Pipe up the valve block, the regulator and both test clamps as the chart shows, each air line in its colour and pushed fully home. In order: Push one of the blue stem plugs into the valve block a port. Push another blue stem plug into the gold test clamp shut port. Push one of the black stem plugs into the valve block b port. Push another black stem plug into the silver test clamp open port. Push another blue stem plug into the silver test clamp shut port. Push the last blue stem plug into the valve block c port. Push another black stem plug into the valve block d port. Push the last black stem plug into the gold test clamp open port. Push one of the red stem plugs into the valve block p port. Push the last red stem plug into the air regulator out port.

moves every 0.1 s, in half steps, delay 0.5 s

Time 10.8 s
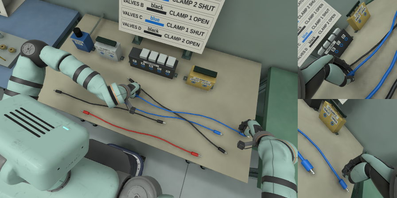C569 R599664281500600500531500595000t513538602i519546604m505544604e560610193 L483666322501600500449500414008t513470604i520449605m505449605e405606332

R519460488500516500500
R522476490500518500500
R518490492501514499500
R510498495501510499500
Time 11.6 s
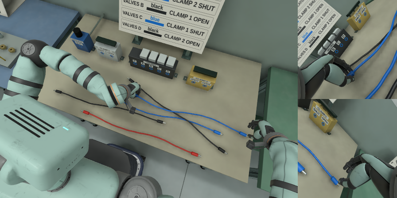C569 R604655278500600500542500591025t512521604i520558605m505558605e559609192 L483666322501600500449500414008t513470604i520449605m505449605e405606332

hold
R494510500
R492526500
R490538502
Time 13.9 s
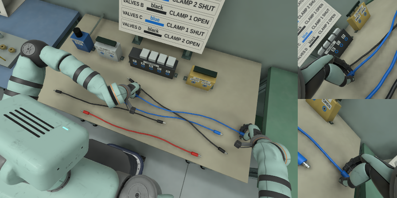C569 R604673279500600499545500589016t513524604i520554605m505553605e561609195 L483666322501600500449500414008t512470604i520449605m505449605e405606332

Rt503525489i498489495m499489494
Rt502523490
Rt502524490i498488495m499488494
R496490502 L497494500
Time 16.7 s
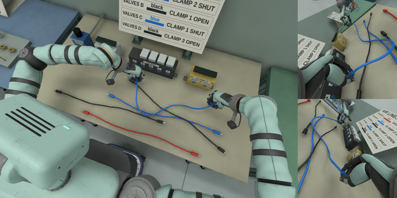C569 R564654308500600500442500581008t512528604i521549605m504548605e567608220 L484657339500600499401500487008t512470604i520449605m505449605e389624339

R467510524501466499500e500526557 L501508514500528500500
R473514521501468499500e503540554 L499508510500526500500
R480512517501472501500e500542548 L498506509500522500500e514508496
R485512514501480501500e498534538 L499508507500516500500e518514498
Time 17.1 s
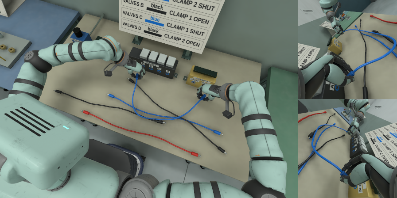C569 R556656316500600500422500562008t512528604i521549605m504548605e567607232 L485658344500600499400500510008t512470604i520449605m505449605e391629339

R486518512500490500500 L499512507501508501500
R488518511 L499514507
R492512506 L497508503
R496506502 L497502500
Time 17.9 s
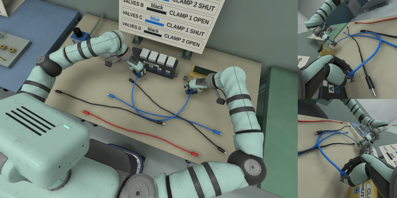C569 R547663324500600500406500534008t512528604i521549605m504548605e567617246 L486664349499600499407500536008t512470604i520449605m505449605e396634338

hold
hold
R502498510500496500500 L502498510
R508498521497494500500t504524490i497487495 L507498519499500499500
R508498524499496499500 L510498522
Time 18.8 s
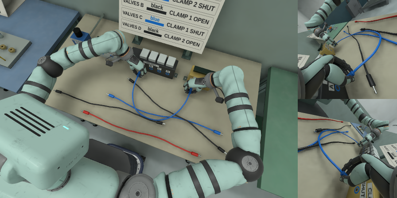C569 R548664327499600500405500532008t512528604i521549605m504548605e566618250 L487664351499600498406500535008t513470604i521450605m505449605e398634338

R500498506e494510516 L500496506
Ri498490496m500492496e496510513
R500496500 L497498500
hold
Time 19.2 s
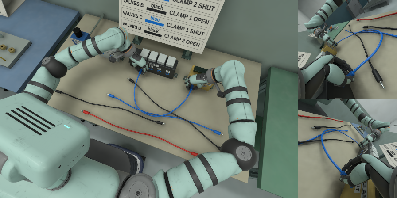C569 R550664331499600499405500530008t513528604i520549605m505548605e564620255 L489665355500600498406500535008t513470604i521450605m505449605e402634337

hold
hold
hold
hold
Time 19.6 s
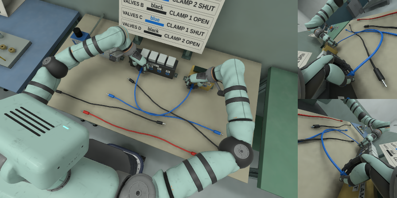C569 R550665332499600499405500530008t513528605i520549605m505548605e564621256 L489665356500600498406500535008t513470604i521449605m505450605e402634337

Rt502519492
R497498497t502520492i498490496m500492496
Rm500491496
Rt502522491i498488495m500490495
Rt502523491m499490495
Rt502523490
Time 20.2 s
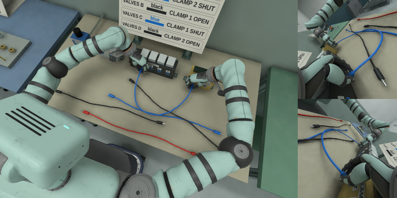C569 R550664332500600499405500530008t513528605i520549605m505548605e564621256 L489665356500600498406500535008t513470604i521449605m505450605e402634337

R497496500t504532484i496484493m498486493 L497496500t504469484i496517492m499515492
R499494501t504534482i496482492m498485492e495510512 L497496503t504467483i496518492m499516492
R500494503m498485491e495514514 L497496506t504467482m500517491
R502498504i499483492e495518514 L498498509
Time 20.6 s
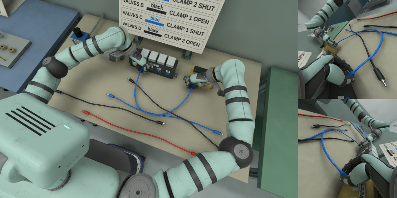C569 R550665331500600499405500530008t513528604i520549605m506548605e564621256 L489665356500600498406500535008t513470604i521449605m505450605e402634337

R500498508t504534481 L498498511
R501496511m497484491 L501498514
R502498510t504533482 L501498514
R503500511e491516519 L499500516
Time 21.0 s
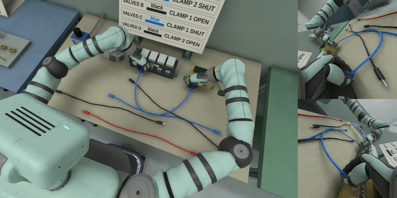C569 R551664332499600500405500530007t514528604i518548605m508548605e564622256 L489664356500600498407500536007t512469604i517449605m501450605e403633336

R503500511e492518517 L499500516
R503500511e494512513 L499500516t501468483
Re495510512 L499500516
R503500508t501532483 Lt503467481
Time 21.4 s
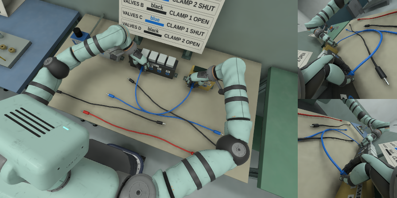C569 R551664333499600499405500530007t514529604i518549605m507549605e563624259 L490664357500600498407501536007t514469604i517449605m504450605e405633336

L499500513
hold
hold
hold
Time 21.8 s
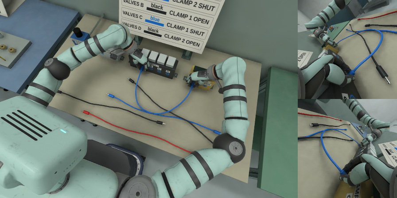C569 R551664334499600499405500530007t515529604i518549605m508549605e562627261 L490664358500600498407501536007t515469604i517449605m504450605e406633336

R500498503t500517494i499491497m498491496e499508504 L498500509t499482493i500509497m500508497
R499498501t501500500i500499500m500499500e500512500 L496500504t499500500i500501500m500501500
R497498497501504499500t500499500i500501500m500501500e504510493 L494498497t500501500i500499500m500499500
R495496493501508499500t500499500i500502500m500501500e508508485 L492498490t500501500i499499500m500499500
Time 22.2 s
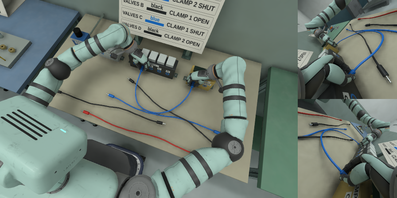C569 R552664334499600499405500530007t515529604i518549605m508549605e562627261 L490664359500600498407501536007t518469604i517449605m504450605e407633336

Rt499499499i499502499m500502499 L492496488501500499500t500501499i499498499m500498499
Rt500498499i499503499m500502499 Lt500502500i499497500m500498500
Rt499493500i500507500m500509499 Lt500503500i500496500m500496500
Rt498494500i501506500m499507500 L496496496t500503500i500498500m500498500
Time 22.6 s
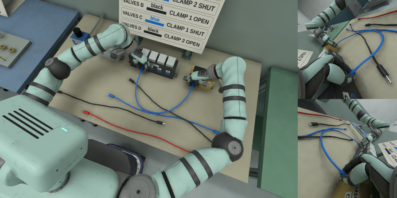C569 R552665335500600500405500531011t516527605i519550606m508550606e563629260 L490664359500600498407500536010t518471605i517448606m504448605e405633336

Lt498504500i502500500
Rt499499500i501501500m498501500 Lt497503500m501500500
Lt497502500i503501500
Lt497501500
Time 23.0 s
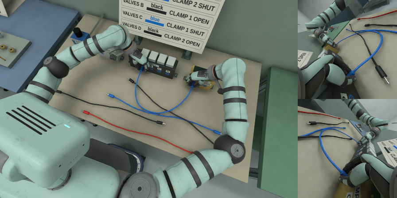C569 R551664334500600500406500534017t515524604i518554605m508554605e564629258 L489664357500600499407501536015t517473604i516444605m504445605e403634337

hold
hold
Lt499495500i500504500m500505500
hold
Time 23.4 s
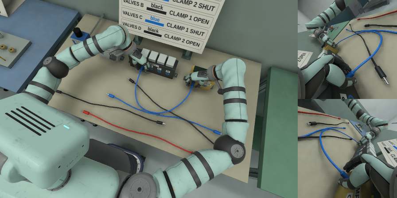C569 R551664334500600500406500534025t513520604i519558605m506558605e564629258 L489664357500600499407501536019t515477604i518444605m505444605e403634337

Lt500495500i500505500m500505500
Rt499500500 Lt500495500i500505500m500501500
Lt500499500i500501500
Lt501486495i499506498m500507497
Lt503474487i498512494m499514493
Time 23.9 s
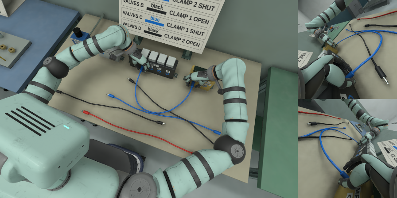C569 R551664334500600500406500534025t513520604i520558605m505558605e564629258 L489664357500600499407501536014t513474605i520447605m505447605e403634337

Lt505466481i497517492m499518491
Lt505468482i497517492
Li497518492
L496498502m503517490
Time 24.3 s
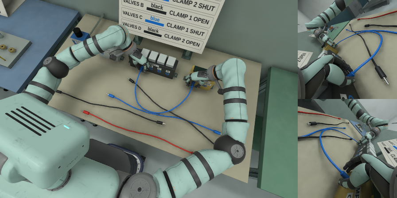C569 R551664334500600500406500533025t513520604i520558605m505558605e564629258 L489664357500600499407501536009t513471604i520449605m506449605e403634337

L496498504t505469482
L497498506
L497496506
L498496509
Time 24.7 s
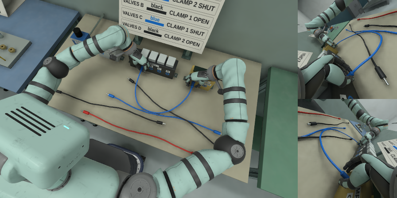C569 R552664334500600500406500534025t512520604i520558605m505558605e564629258 L490664357500600499407501536007t512469604i517449605m500450605e403634337

L499496510t502469483m497517491
L498498511
L498498511
L499498510t500468482
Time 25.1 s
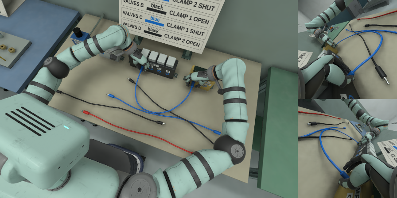C569 R551664334500600500406500533025t512520604i520558605m505558605e563629258 L490664358500600498407501536007t514469604i515450605m507450605e404634336

L498498509
hold
hold
hold
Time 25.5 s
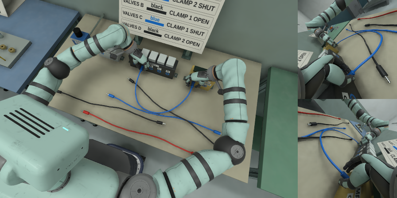C569 R551664334500600500406500533025t512520604i520558605m505558605e563629258 L490664359500600498407501536007t515470604i516450605m508450605e405633336

R497498500 L495498503t499475488i501515494m497514493
L494498500t499491497i501505498m499505498
L494496497t500501500i499500500m501500500
L495496493t500501500i499499500m500499500
Lt500502500i499499500m500499500
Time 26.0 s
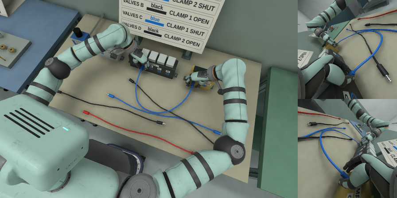C569 R551664334500600500406500534025t512520604i520558605m505558605e563629258 L490664359500600499407501536007t515470604i516450605m508449605e406633336

Lt500502500i499498500m500498500
Lt500507500i499494500m500495500
Lt499507500i501494500
L497498497i501496500m499497500
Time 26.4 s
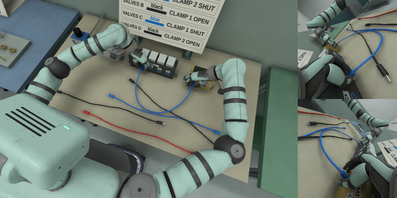C569 R552665334500600500406500533025t512520604i520558605m505558605e564629258 L490664359500600499407501536010t515471604i517448605m508448606e404633336

Li502499500
Lt499501500
Lm499500499
R498486493 L496490496i501500500
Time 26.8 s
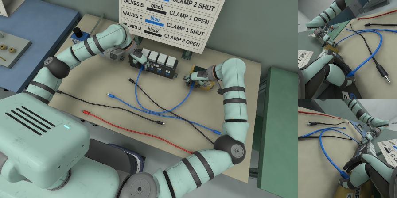C569 R551664334500600500406500533025t512520604i520558605m505558605e564629258 L490664358500600499407501536021t514477604i517444605m507443606e404633336

R498470485 L495480493m499500500
R499460475501506499500 L492472490500496500500
R502458464500514500500 L491470489500490500500
R506462457500524500500 L491474489500484500500
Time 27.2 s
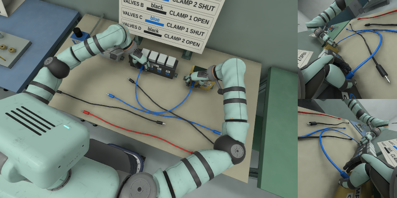C569 R551664334500600500406500533025t512520604i520558605m505558605e564629258 L490664358500600499407501536024t513479604i519442605m506442605e404634336

R510468456500530500500 L488480489500480500500
R513474453499534501500 L488482489500476500500
R514476448499536501500 L487484491500474500500
R517478445500536500500 L487486491500474500500
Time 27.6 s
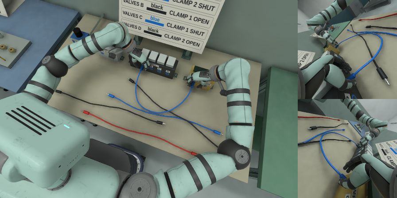C569 R552656328501600500409500541025t512520604i520558605m505558605e566625251 L489659357500600499405501530024t513480604i520442605m505442605e402631337

R520480442500536500500 L487486488500476500500
R519484439499536501500 L487486488500476500500
R521488438499536501500 L485488489499474499500e480480501
R522490436500536500500 L484490491499474499500
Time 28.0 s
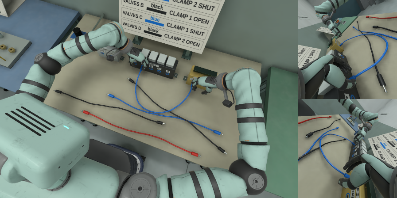C569 R555652319501600500421500561025t512520604i520558605m505558605e569620235 L487656355500600499401500514024t513480604i520442605m505442605e396628338

R521492435500536500500 L484492491500476500500
R522494434500534500500 L485494489500476500500
R525494434500534500500 L485494489500474500500
R525496434499536501500 L485494489500476500500
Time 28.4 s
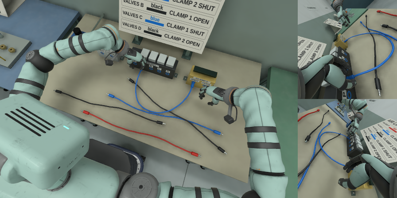C569 R560649306501600500441500581025t512520604i520558605m505558605e567611216 L484654353501600499400501495024t513480604i520442605m505442605e390624339

R523498435499536501500 L487494491500476500500
R524500438500536500500e462480452 L488496489500474500500
R521502441499536499500e468494455 L487498491500474500500
R518502444499536499500e471500458 L488498492500476500500
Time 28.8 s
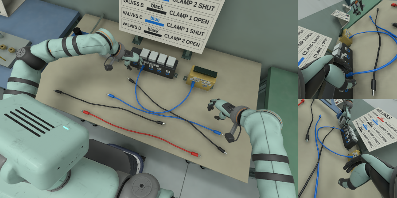C569 R567648290501600500469500595025t512520604i520558605m505558605e558599199 L481653351501600499404501473024t513480604i520442605m505442605e386620338

R518504447500536500500e472504462 L488500492500476500500
R519506452500536500500e473498470 L490502493500474500500
R516510455497536500500 L493502493500474500500
R513510461497536500500 L491502495499476501500
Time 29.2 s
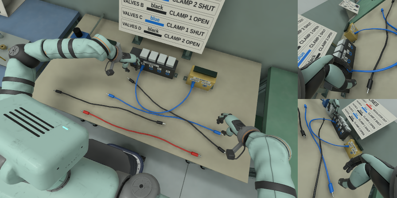C569 R572649276500600500497500600025t512520604i520558605m505558605e549594187 L478653349501600499411501454024t513480604i520442605m505442605e383616338

R511512467500534500500e482496487 L491502495500476500500
R507512474500532500500e499528477 L491506495500476500500
R506510481499530499500e507536480 L494504495501480501500
R505508488499524499500e511528488 L497502497501484501500
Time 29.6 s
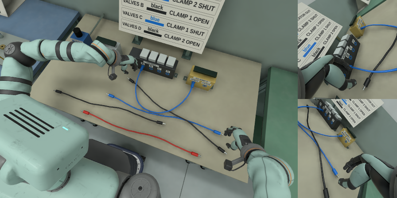C569 R576651267500600500522500598025t512520604i520558605m505558605e541593179 L477654348501600500420501439024t513480604i520442605m505442605e383613337

R500506494500514500500e508516497 L497502497500490500500
R497502497500508500500 L497502497
R497502497 L497500497500498500500
L497498497
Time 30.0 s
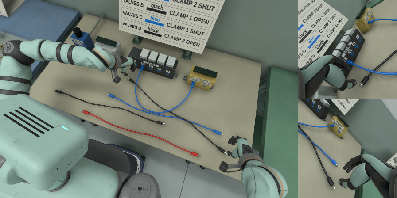C569 R579654262500600500546500589025t512520604i520558605m505558605e539596174 L475655347501600500432501426024t513480604i520442605m505442605e385610336

hold
hold
R492512500500504500500 L500510494
R487526502501510499500e509496511 L501524490
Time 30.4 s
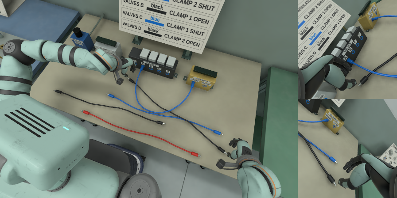C569 R579656261500600500553500585025t512520604i520558605m505558605e539598173 L475656347501600500436500423024t513480604i520442605m505442605e386610336

R487540502501514499500e512494514 L502538489500498500500
R489550498500516500500e515492519 L504548490
R493548499500512500500e518500519 L503548494
R497538500e521506516 L500540497
R499526499 L497528497
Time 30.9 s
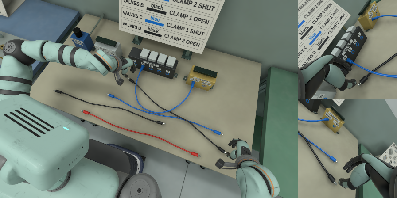C569 R578659261500600500555501584025t512520604i520558605m505558605e540597174 L476659346501600500436500423024t513480604i520442605m505442605e387611337

R497514497 L497516497
R497504497 L497508497
Rt500501500
R500502497t501506499i500497499m500497499
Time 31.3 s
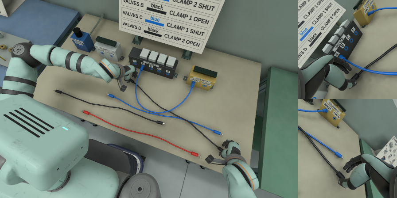C569 R577670262500600500562500578025t512520604i520558605m505558605e542597177 L477669344501600500437500422024t513480604i520442605m505442605e389617338

Rt501512497i500494498m500494498
Rt502515496i499493498m500493498 Li500499500m500499500
Rt500497501i500503501m500502501 Lt499500501
Rt500490503m500505502
